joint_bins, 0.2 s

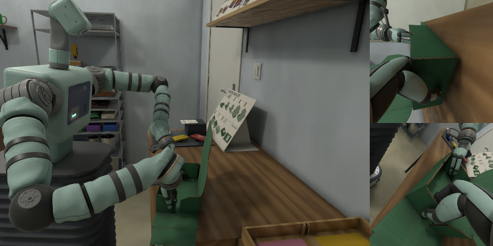R joints 30 51 -21 103 112 -92 -30, 449 -226 833, 7 0 -100, 4 100 0, 0, tips 13 33 104, 17 43 106, 2 41 104. L joints 86 43 -105 111 8 -37 55, 480 -8 832, 63 -8 -77, 2 100 -8, 11, tips 13 -29 103, 17 -53 104, 3 -54 104. Torso joints 230. Camera 490 -896 1276, 0 96 -27, 100 1 2

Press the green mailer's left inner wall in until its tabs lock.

128 128 128 128 128 128 128 1 128 128 128 128 128 128 128 128 128 129 128 128 122 126 137 125 23 128 128 128 128 128 128 128 128 129 128
